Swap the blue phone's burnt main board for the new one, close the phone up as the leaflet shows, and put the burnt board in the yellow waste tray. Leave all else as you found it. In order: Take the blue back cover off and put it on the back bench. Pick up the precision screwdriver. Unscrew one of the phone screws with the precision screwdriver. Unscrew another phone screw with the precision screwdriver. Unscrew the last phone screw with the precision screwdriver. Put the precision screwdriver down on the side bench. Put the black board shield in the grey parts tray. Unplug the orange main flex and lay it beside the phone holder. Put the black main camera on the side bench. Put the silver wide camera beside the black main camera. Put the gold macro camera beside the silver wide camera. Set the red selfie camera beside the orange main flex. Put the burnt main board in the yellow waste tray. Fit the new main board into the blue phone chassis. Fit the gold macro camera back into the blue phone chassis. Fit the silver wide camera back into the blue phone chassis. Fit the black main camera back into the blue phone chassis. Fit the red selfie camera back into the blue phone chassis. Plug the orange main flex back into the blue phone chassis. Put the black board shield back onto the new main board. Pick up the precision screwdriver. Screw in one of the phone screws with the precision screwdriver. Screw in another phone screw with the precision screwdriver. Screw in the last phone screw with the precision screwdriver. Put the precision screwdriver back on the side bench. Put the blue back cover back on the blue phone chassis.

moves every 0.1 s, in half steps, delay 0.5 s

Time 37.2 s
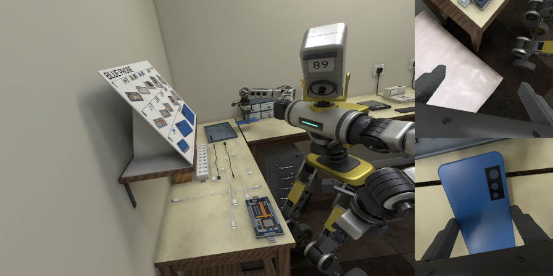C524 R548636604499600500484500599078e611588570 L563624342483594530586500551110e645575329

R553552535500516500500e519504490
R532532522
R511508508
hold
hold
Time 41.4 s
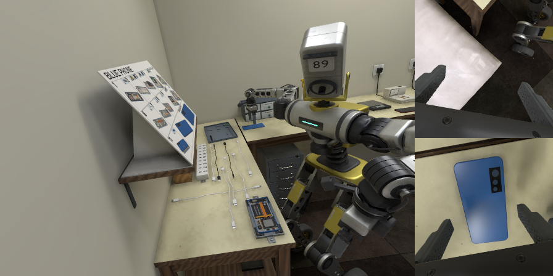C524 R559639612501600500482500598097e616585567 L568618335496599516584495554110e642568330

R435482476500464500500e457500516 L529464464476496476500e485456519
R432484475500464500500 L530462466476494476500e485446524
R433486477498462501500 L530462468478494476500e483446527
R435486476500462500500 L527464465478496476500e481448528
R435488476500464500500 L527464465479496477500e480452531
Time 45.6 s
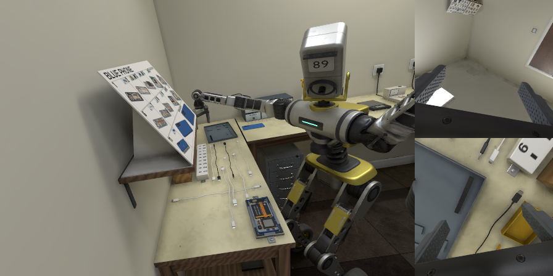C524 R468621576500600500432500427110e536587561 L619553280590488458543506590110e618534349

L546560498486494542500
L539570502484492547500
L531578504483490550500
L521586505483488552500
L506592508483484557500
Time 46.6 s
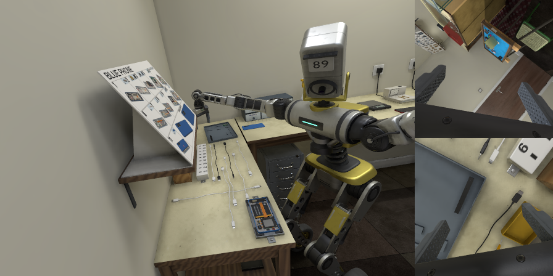C524 R468621576500600500432500427110e536587561 L638588280579551467500555584110e650547342

L398570538499476562500e507582476
L387558547506478558500e492578477
L380550555512482552500e479576477
L377544563519490544500
L378540569526500536500
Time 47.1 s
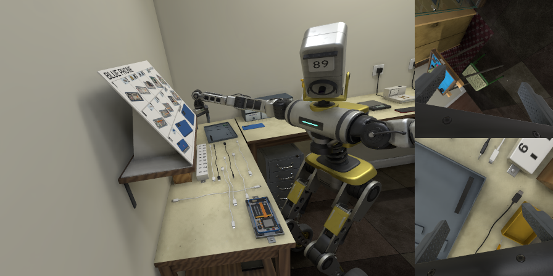C524 R468621576500600500432500427110e536587561 L623611287547584472454550573110e660566337

L380536577528508528500
L384530584528518519500e429552481
L391524590527526513500e431510485
L399514592523530508500e425500488
L407506593518534504500e418504491
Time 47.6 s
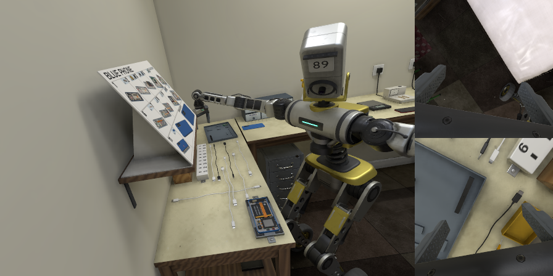C524 R469621576500600500432500427110e536587561 L589624302507599489429513570110e652587330

L415498591514534501500e418496496
L427490589512532501500e423484500
L438484583506532499500e423476505
L446482577501530497500e428472509
L454480572498526496500e433466511
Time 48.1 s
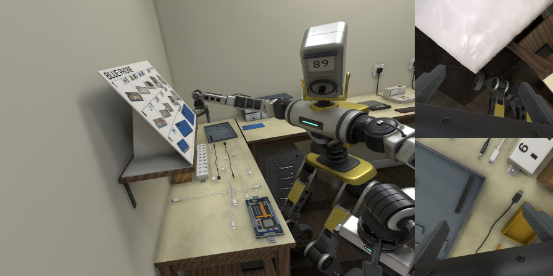C524 R468621576500600500432500427110e536587561 L559630327496599512448488585110e631594326

Re501498502 L463480563495524496500e442458515
L472480554494520494500e446456517
L479480545493518495500e456458519
Re499500498 L483482536491516496500e463458520
L486484530491512496500e467462520
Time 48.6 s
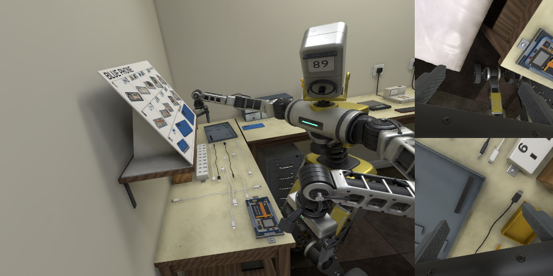C524 R468621576500600500432500427110e536586561 L542625350503599517475485595110e609587328

L488484524491510496500e474464519
L492488518492508498500e479470516
L494488514494506497500
L497492511495504498500e488478511
L497496506495502498500
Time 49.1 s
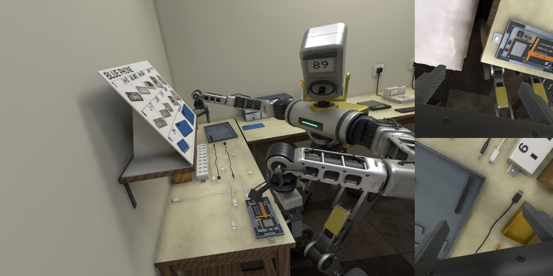C524 R468621576500600500432500427110e536587561 L536620362511599508490493599110e597575333

L498496505497502499500
hold
hold
R515496490500510500500 L498508505
R531494481500520500500 L495516512501500502500
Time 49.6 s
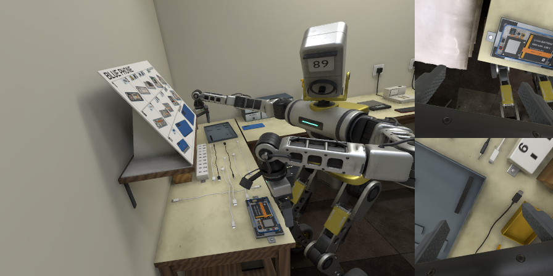C524 R468621576500600500432500427110e536586561 L534618366514599501495500600110e593569336

R545494474500528500500 L492522520500500504500
R552492466500534500500 L492526523498500505500
R556492465500536500500 L492528523500500504500
R558492465499536498500 L491526521501500506500e493504504
R560492464497536499500 L491524521499500507500
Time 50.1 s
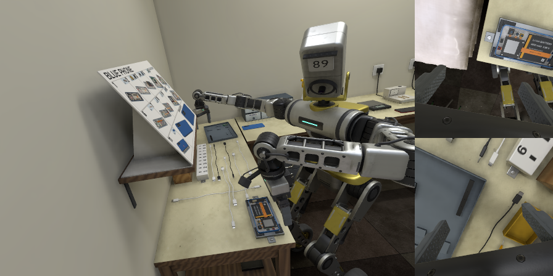C524 R472621574500600501427500432110e540586564 L534619367513599501496500600110e592570337

R557492463497536499500 L491524521
R557492463499536498500 L489528522500500504500
R556494465499536498500 L487530523501500506500
R557492467500536500500 L489528522501500506500
R556490465500536500500e549482508 L491526521501500506500
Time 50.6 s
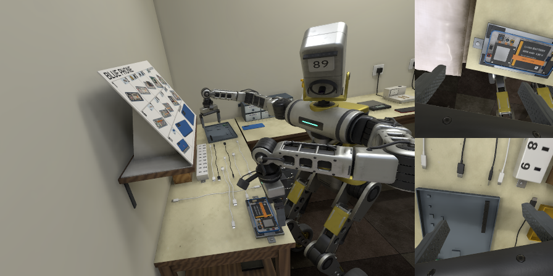C524 R487619565500600501408500460110e556584572 L531626373508600500496500600110e589571337

R553490467497534499500e549470503 L491526521500500504500
R549492474497530499500 L490522519500500504500
R539494479500524500500e536476499 L492518515500500504500
R526494486500518500500e528472497 L495512512
R514498492 L497508506
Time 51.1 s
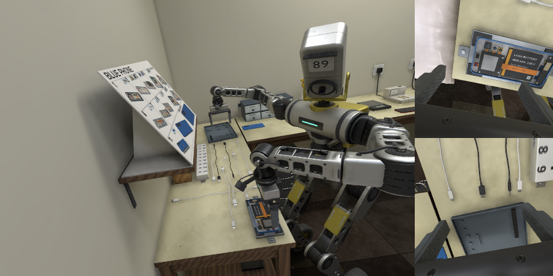C524 R503616555500600501400500494110e570580575 L528634379503600500496500600110e586574339

hold
R500500500
hold
hold
B499500500
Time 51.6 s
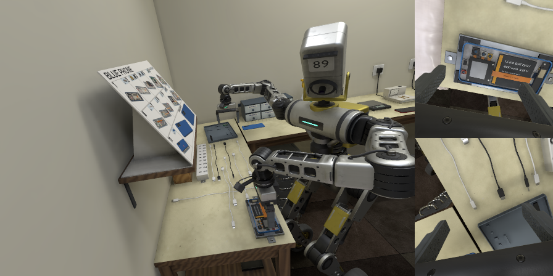C524 R513615550500600501401500514110e579573575 L526639383500600500496500600110e584577340

B492500500
B480500500
B466500499
B454500499
B446500499
B442500499
B442500499
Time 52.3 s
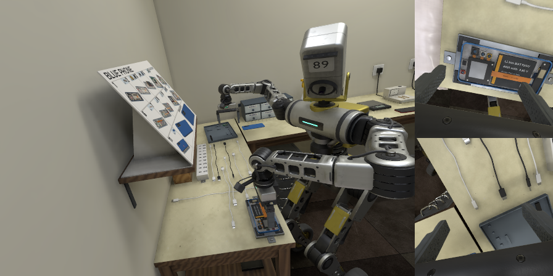C524 R514615551501600500401501513110e583574576 L528639384501600501496500600110e587577342

B446500499
B453500499
B464500499
B477500499
L497502499500500500500 B490500499
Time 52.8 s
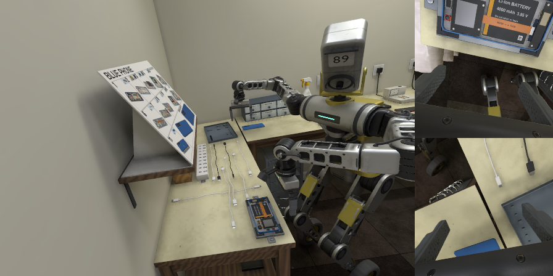C524 R541615563500600500401500514110e610573588 L553638396500600500497500600110e614577354

B499500496
B502500488
B501500478
B499500469
R501500502500502500500 L501500502 B499500460
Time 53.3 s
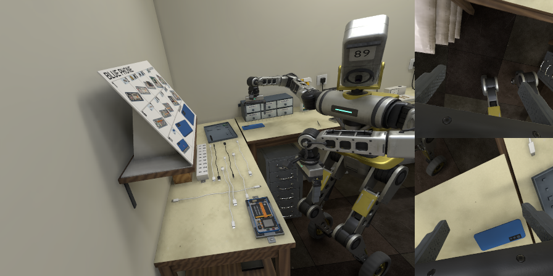C524 R560615572500600500401500514110e627573596 L572638405500600500497500600110e629577361

R501500502 B499500452
R501500502 B500500444
B500500438
L498500501 B500500433
B500500429
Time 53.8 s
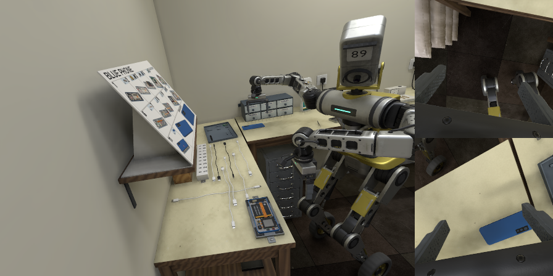C524 R567615579500600500402500522110e638573598 L566638412500600500505500600110e618577365

R503500501 L501500502 B500500425
B500500422
B500500421
B500500422
B500500423
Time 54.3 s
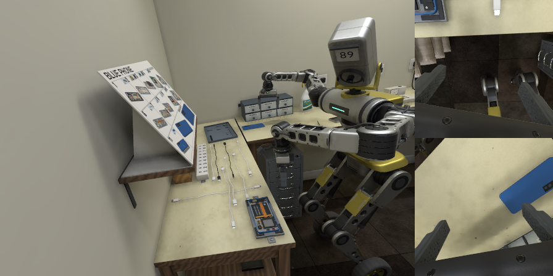C524 R598615601500600500412500547110e668573600 L552639439500600500531500595110e592577379

B500500425
B500500429
B500500434
B500500440
R498500501 B500500446
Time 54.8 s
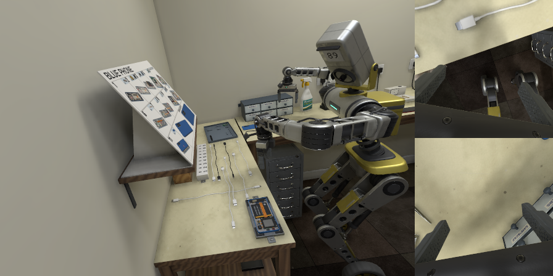C524 R634615613500600500428500570110e706573592 L546639470500600500555500583110e566577404

B500500453
L499500498 B500500461
R499500498 B500500470
R497500499 B500500480
B500500489
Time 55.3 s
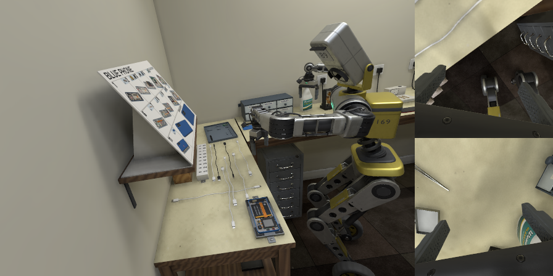C524 R670615616500600500448500586110e733573578 L549639500500600500575500566110e551577430

R498500501 L499500498 B500500498
B502500507
B505500515
B507500522
R498500501 B510500530
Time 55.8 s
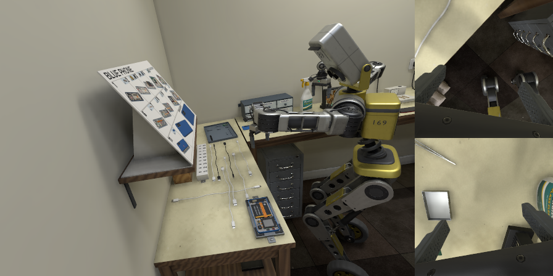C524 R687615614500600500459500591110e743573570 L552639513500600500583500556110e547577442

R497500499500498500500 L499500498 B512500538
B514501544
B516501551
B519501557
B520501562
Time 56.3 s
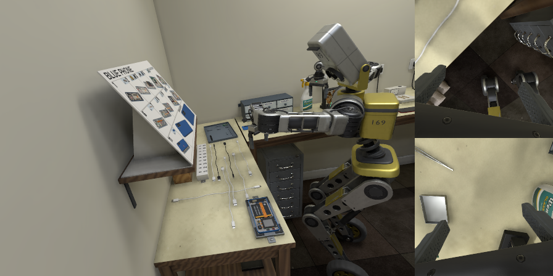C524 R677615616501600500455500589110e733573577 L549639509500600500579500561110e547577435

B522501567
L501500497 B523502572
R498500501 B524502575
B525502577
B525502579
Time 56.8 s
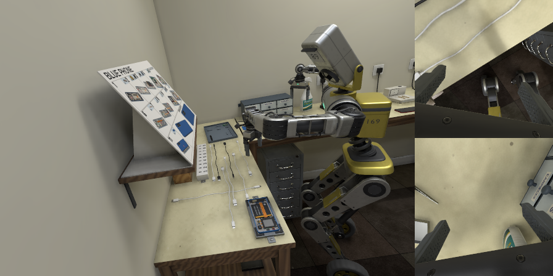C524 R642615621501600500437500578110e703573595 L536639490500600500566500575110e549577417

B525502580
B526502581
B526502580
B525502579
B524501577
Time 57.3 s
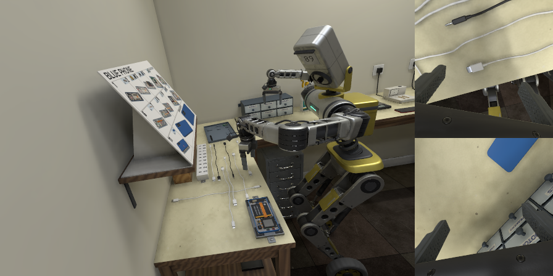C524 R589615615501600500418501557110e654574607 L526639459500600500542500591110e559577392

B524501574
R500500500 B523501570
B521502566
B519502561
B518501555
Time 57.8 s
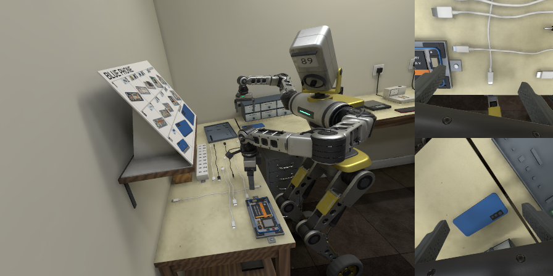C524 R537615592501600500404501529110e601574605 L525639424500600500512500599110e577577371

R501500502 B516500549
L498500501 B514500543
B511500536
B509500528
R501500502 B506500520
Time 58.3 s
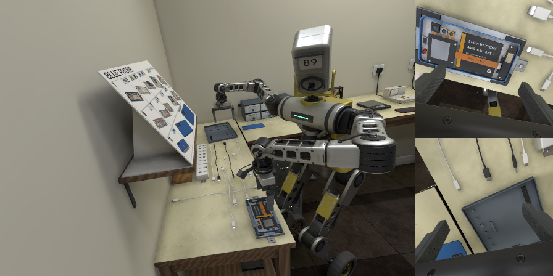C524 R501615561501600501400501503110e561573591 L532639396500600500486500599110e595577358

L499500503 B504500513
hold
R501500502
hold
hold
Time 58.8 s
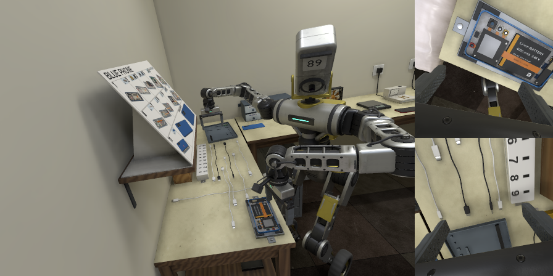C524 R485615541500600501401501489110e543573580 L539639382500600500472500596110e605577354

hold
R489502526504498503495
R478502552509496504486
R469506573512494505500
R460510587514492509491
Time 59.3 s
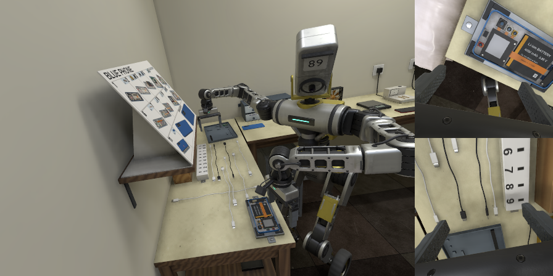C524 R484615539500600500401500488110e542573580 L539639381500600500471500596110e606577354

R456510591515492510500
R455512590515494508492e498502501
R453518586515494508500
R452522584516492509491
R451522583516492509500
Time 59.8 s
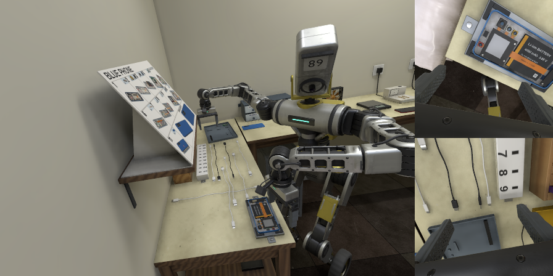C524 R478616552497600507401498484087e544572580 L539639381500600500471500596110e606577354

R448524582516492509491
R445528579517494511500e475514495
R442532578520496512492
R437536577520496512500
R435540578521496514491
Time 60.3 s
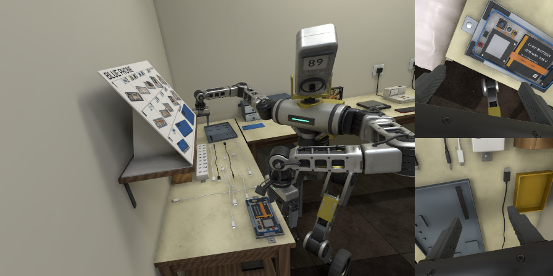C524 R465620576488597520403493477070e542572579 L539639381500600500471500596110e606577354

R435542573523498513500
R436544568523498513491
R441542559521496514500
R449538550520498512493
R462534536514498509500
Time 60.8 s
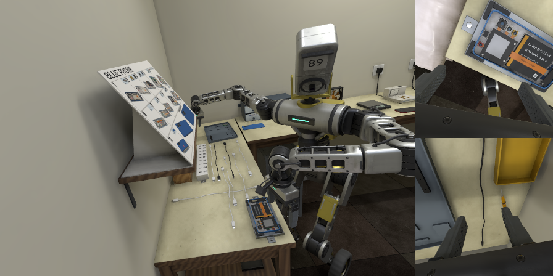C524 R449629598477591536405488470044e532576577 L539639381500600500471500596110e606577354

R472530524505498504496
R481522515
R488516507
R495508503
hold
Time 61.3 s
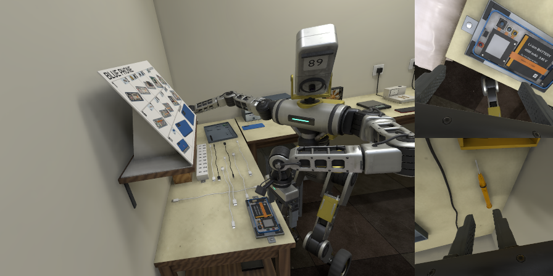C524 R434640615467579551407484466028e520583570 L539639381500600500471500596110e606577354

hold
hold
hold
hold
R501502502
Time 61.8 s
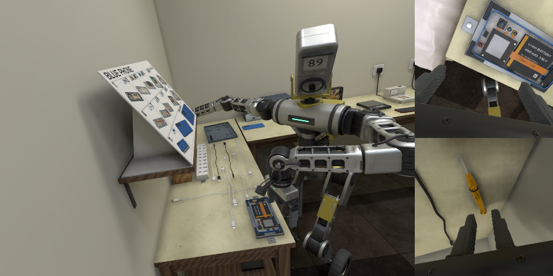C524 R430645618466579552408483465024e516586567 L539639381500600500471500596110e606577354

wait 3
R500502500
R500506500
R499508503500502500503
R497510504
R497510504500500500496
R498510501
R498510501
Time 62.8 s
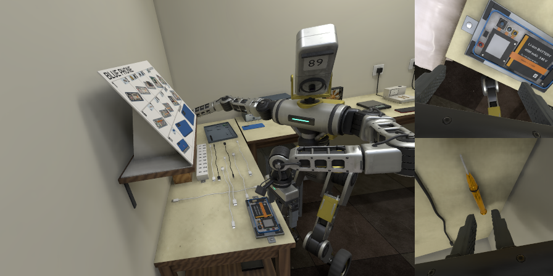C524 R430646618466579552408483465024e515586567 L539639381500600500471500596110e606577354

R496510502
R496508502
R498508501
R498508501500500500503
hold
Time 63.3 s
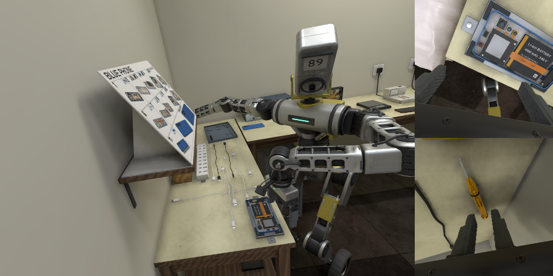C524 R429648619466578552408483466023e514588566 L539639381500600500471500596110e606577354

R501500502500500500497
hold
hold
hold
R500500500
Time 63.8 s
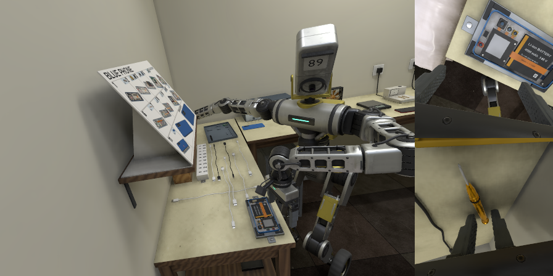C524 R429650619466578552408483465026e512589565 L539639381500600500471500596110e606577354

hold
R500500500500500500495
R502502499
R502502499500500500495
hold
R500500500500500500497
hold
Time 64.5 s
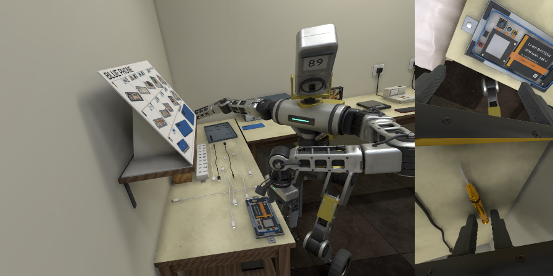C524 R429650619466578552408483466021e513589565 L539639381500600500471500596110e606577354

R501500502500500500497
hold
hold
hold
hold
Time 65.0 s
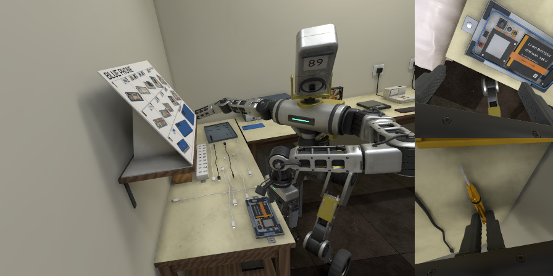C524 R429650619466578552408483466009e513589565 L539639381500600500471500596110e606577354

hold
hold
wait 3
R502490499
R505480497
R505476497
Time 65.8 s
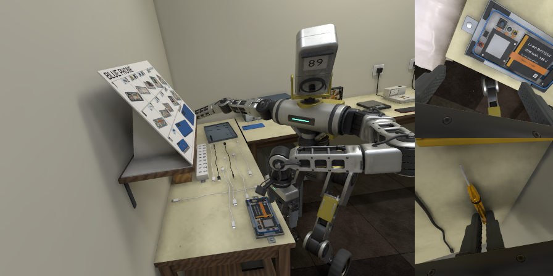C524 R429650619466578552408483466008e513589565 L539639381500600500471500596110e606577354

R505478497
R505480497
R505478497
R504486498
hold
hold
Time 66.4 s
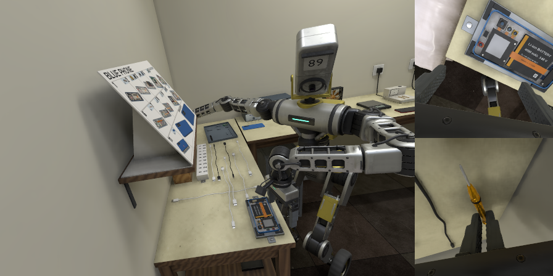C524 R430646619466578552408483465008e516586567 L539639381500600500471500596110e606577354

R520488487496496497500 L496496505505500502500
R540472472490492494500 L494494510511498503494
R556454461487490493500 L494492514514498506500
R563448448486488491500 L490490519518498508497
R567446442484488491500e576464528 L488488520518498508500
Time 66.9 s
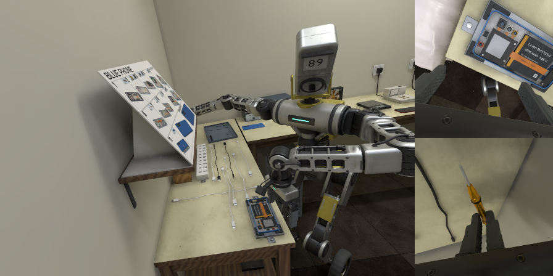C524 R432643618466579551408483465008e517585569 L539639381500600501471499596110e606577354

R567448439483486489500 L488486520518498508496
R561456436483486489500 L488488520520498508500
R556464431483486489500 L488490520520498508497
R547476427484484491500 L486490521520500508500
R542486426487484493500e537494505 L489488522517500507496
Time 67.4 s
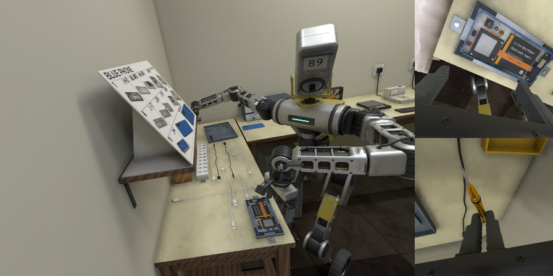C524 R446631607467586540410485458008e535573577 L537636385494599514470485594101e608579353

R536492422492480493500 L488488520517498507500
R531494418493478495500 L488486520520498508497
R527496411494478497500 L488486520520498508500
R525496407496476497500 L488488520520498508496
R523496404495476496500e501504502 L488486520520498508500
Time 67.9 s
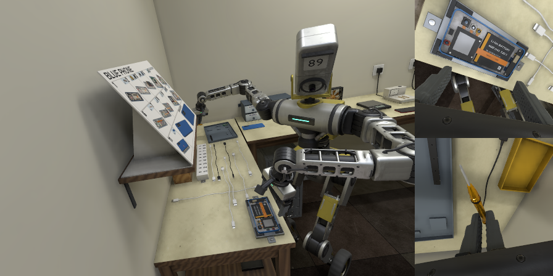C524 R461622588470593523416486448008e549568580 L533633391487594532470466589090e610582352

R519494399494478497500 L490486519518498508497
R516494398494478497500 L488486520518498508500
R517494400495476496500 L490488519519498506496
R517498400495476496500 L489488517520498508500
R515500401496478497500e460514497 L490488519520498508497e506512499
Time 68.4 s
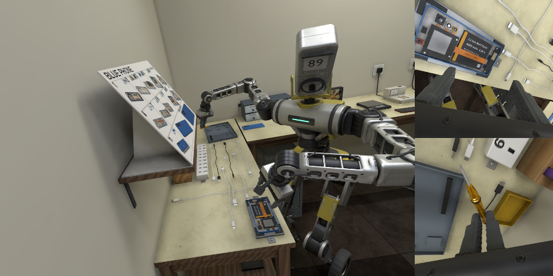C524 R469621560470595511430486430008e554567580 L530629397479584550472446579080e611586351

R514500399496478497500 L488486520518498508500
R516500398494476497500 L488484520518498508496
R519500399494476497500 L490484519520498508500
R517500400495478498500 L489486517520498508497
R515498401493478504500 L486486516519498506500
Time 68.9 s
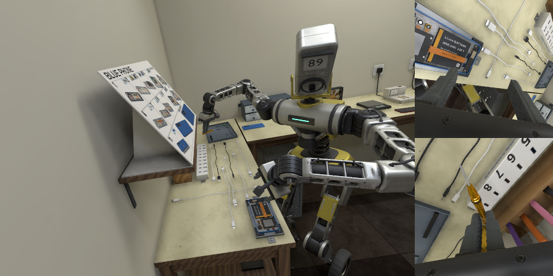C524 R474620532471596501447485417008e546568580 L527625402472572564475431568073e612590351

R516494403489476508500 L487486518519498506496
R516492403485476510500 L489486517518498508500
R514492399484476513500 L491484516518498508497
R514492402484476513500 L491484516520498508500
R515490404486476512500 L489486517520498508496
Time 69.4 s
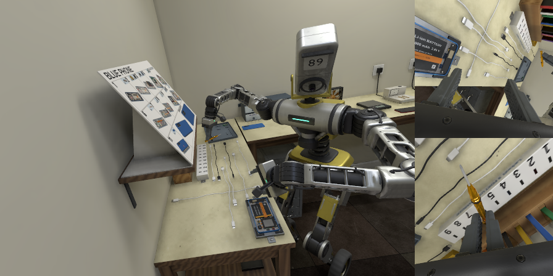C524 R479619507473596491464481409008e529574575 L523621407466559574479419555066e612595352

R517490405486476512500 L489486517518498508500
R519488404486476512500 L489484517520498508497
R522486405484476513500 L491484516520500508500
R523484406484476513500 L488484516520498508496
R525484410482478509500e462526441 L491484516518498508500e497518506
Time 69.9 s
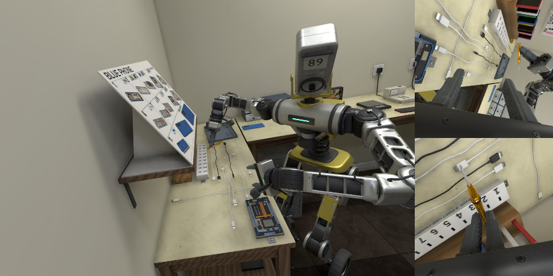C524 R483617480467590471489466407008e513584565 L520617412461542582485409539055e612602353

R527484411478480510500 L491484516518498508497
R531484413472482508500 L491486516519498506500
R532482415472484506500 L490486515519498506497
R532482424473486505500 L490484515517498507500e493540517
R532484433475486504500 L491486514517498507500
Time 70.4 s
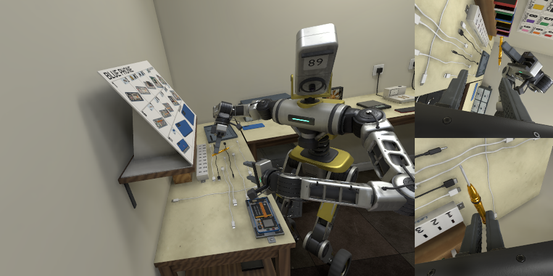C524 R490613454466580451514452413008e499595548 L517612416457523587492403521048e611608355

R526486447479490502500 L492490511514498506500
R521488462483492502500 L495492507509498504500e496524514
R512492480 L497496504
L498498501501500502503
hold
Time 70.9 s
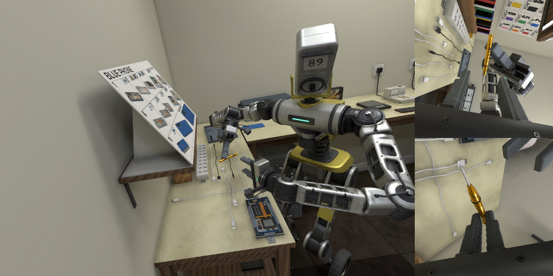C524 R499608431471563428529434431008e494603534 L515608420455505589498400504042e610617358

L500500500500500500495
hold
hold
hold
hold
